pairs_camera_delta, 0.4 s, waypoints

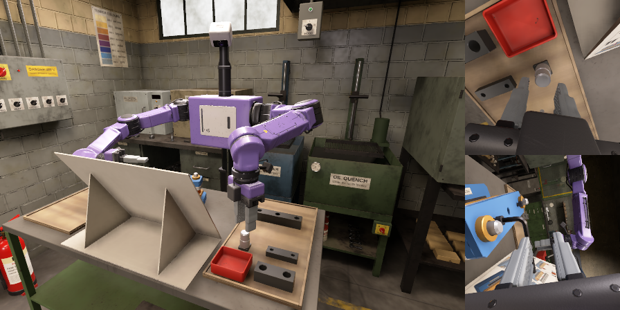R -305 36 831, 100 6 -4, 5 -95 -31, 30. L 34 177 642, 1 95 31, -55 -25 80, 37. Base. Camera 453, -1 -95 -30

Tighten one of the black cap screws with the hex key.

R: position x=+10 y=-19 z=-4 rotation rx=-0.5 ry=-16.6 rz=+22.9 | L: position x=+0 y=+0 z=+0 | base forward=+0 left=+0 turn_left=+0.0
